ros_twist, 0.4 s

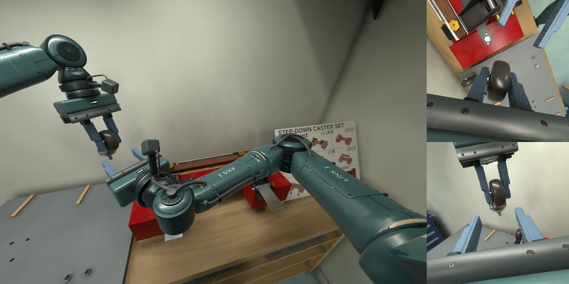R 445 118 304, 82 57 0, 57 -82 0, 56. L 513 162 319, -15 -13 -98, -76 65 3, 32. Base. Head -15 31. Camera 116 -24 521, 83 -23 -52, -27 -96 0

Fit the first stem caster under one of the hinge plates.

right_twist: {linear: {x: 0.000, y: 0.000, z: 0.000}, angular: {x: 0.00, y: 0.00, z: 0.00}}
right_gripper: {position: 0.056}
left_twist: {linear: {x: -0.074, y: -0.055, z: 0.062}, angular: {x: -0.07, y: 0.03, z: -0.44}}
left_gripper: {position: 0.000}
cmd_vel: {linear: {x: 0.000, y: 0.000}, angular: {z: 0.000}}
head: {pan: 0.00, tilt: 0.00}
